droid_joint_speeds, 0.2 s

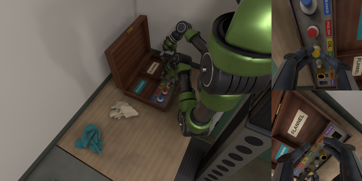R joints 24 -11 118 35 -87 120, 411 -301 119, -1 0 -100, -77 -64 0, 34, tips 0 -26 145, 12 25 146, -12 25 147. L joints -60 2 98 -26 -73 -132, 336 -146 83, -5 -1 -100, 97 -26 -4, 10, tips 0 15 145, 12 -14 146, -12 -11 146. Torso joints 736. Base. Camera 114 593 983, 33 -52 -79, -87 -49 -3

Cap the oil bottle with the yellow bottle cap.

[0.00, 0.00, 0.00, 0.00, 0.00, 0.00, 0.73, 0.000, 0.000, 0.000, 0.000, 0.000, 0.000, 0.000, 0.000, 0.000, 0.00, 0.00, -0.04, -0.01, 0.04, 0.02, 1.00, 0.000, 0.000, 0.000, 0.000, 0.000, 0.000, 0.000, 0.000, 0.000, 0.000, 0.000, 0.000, 0.00]
